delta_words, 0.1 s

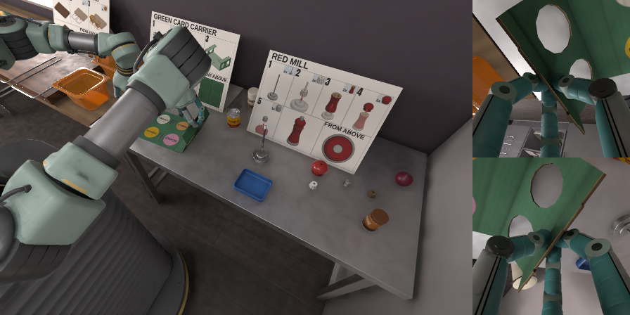R -140 584 580, 31 94 -14, 85 -34 -40, 0, tips 0 -8 145, 5 5 146, -4 5 145. L -408 584 704, -31 94 14, 85 34 -40, 0, tips 0 7 145, 4 -6 145, -6 -6 144. Base. Camera 682, 0 81 59, 100 0 0

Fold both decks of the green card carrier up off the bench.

R left 3 down 3 away 1 tipleft 1 open 36t500525481i469479469m530479471 L right 1 down 3 tipaway 0 open 31t500476482i471520472m528519474 B500500500
